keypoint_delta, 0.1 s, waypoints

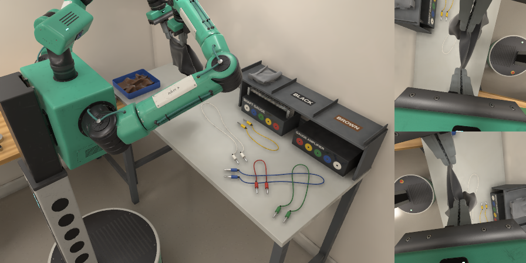R -58 608 1304, -1 95 30, 78 -19 60, 2. L -121 613 1377, 29 95 -6, -76 20 -61, 2. Base. Camera 1891, 0 64 77, 100 0 0

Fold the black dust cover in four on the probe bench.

R501500500503500503496502497 L500500499505500505498501499 B500501500
